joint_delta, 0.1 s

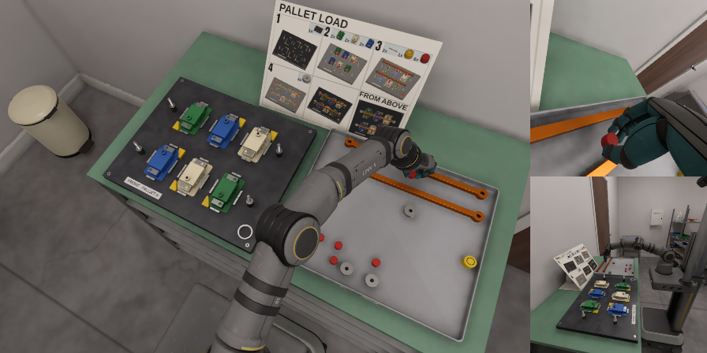R joints -7 64 -35 52 2 46 55, 662 -166 48, 0 1 -100, 51 -86 0, 12, tips 12 27 104, 20 53 105, 5 51 104. Torso joints 542. Base. Camera 158 -67 869, 36 26 -90, 47 -88 -7

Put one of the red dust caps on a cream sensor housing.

R453413518632515404374488t501509498i499495499m500497499 T499 B500500500
